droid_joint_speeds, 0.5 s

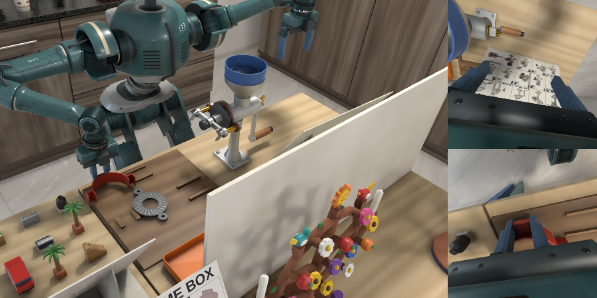R joints 71 92 -90 135 -103 77 -135, 279 -348 819, 0 -1 -100, -1 100 -1, 27. L joints 128 47 -97 88 116 -111 44, 440 264 1150, 0 0 -100, 0 100 0, 110. Torso joints 330. Base. Camera 1192 -697 1682, -58 54 -62, 64 77 7

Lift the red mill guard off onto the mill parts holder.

[-0.02, -0.01, -0.02, -0.01, -0.03, -0.03, 0.01, 0.81, 0.00, 0.00, 0.00, 0.00, 0.00, 0.00, 0.00, 0.00, 0.000, 0.000, 0.000, 0.000]
